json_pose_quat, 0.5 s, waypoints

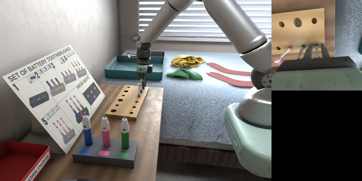R 507 -260 39, 0 0 -100, -7 -100 0, 30. Base. Camera 386 698 467, 15 -89 -43, -99 -16 -1
{"arm": {"position": [0.507, -0.260, 0.039], "rotation": [0.001, 0.999, -0.036, 0.000], "gripper": 0.030}, "base": [0.000, 0.000, 0.000]}

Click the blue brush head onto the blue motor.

{"arm": {"position": [0.507, -0.260, 0.042], "gripper": 0.000}}
